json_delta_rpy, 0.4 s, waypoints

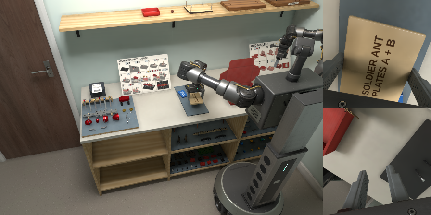R 530 -325 1049, 0 10 -100, 72 -69 -7, 30. L 514 349 869, 0 0 -100, 10 100 0, 99. Base. Camera -801 983 2037, 72 -20 -66, -27 -96 0

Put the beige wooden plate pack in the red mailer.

{"right": {"position": {"x": 0.0, "y": -0.6, "z": -0.4}}, "left": {"position": {"x": -24.2, "y": -93.0, "z": 54.8}, "rotation": {"roll": -0.1, "pitch": -0.1, "yaw": -28.4}, "grip": 0.76}}
